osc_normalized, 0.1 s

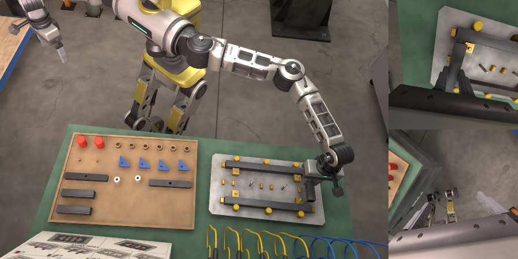R 343 -212 226, 0 0 -100, 0 -100 0, 110. L 53 754 80, 0 0 -100, 60 -80 0, 24. Base. Camera 639 666 1032, -42 -31 -85, -66 75 6

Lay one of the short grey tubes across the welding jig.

[0.000, 0.000, 0.000, 0.000, 0.000, 0.000, -1.00, 0.000, 0.000, -0.009, 0.000, 0.000, 0.000, 0.99, 0.000, 0.000, 0.000]
